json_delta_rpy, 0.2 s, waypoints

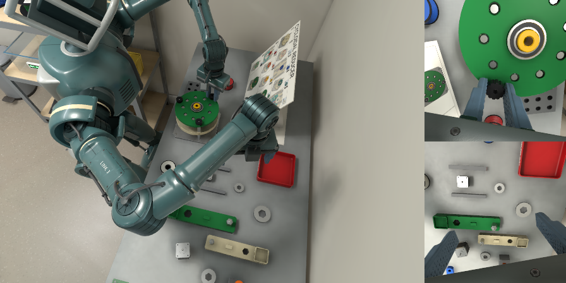R 464 -322 263, -1 0 -100, 100 -2 -1, 110. L 408 17 132, 0 0 -100, -78 63 0, 24. Base. Camera 330 -622 883, 7 50 -86, 100 -8 3

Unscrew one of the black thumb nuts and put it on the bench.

{"right": {"position": {"x": 0.1, "y": 0.0, "z": -0.3}}, "left": {"position": {"x": 0.2, "y": -0.1, "z": -0.1}, "rotation": {"roll": 0.0, "pitch": 0.0, "yaw": 27.0}, "grip": 0.16}, "base": {"forward": -0.1, "left": -0.1, "turn_left": 0.0}}
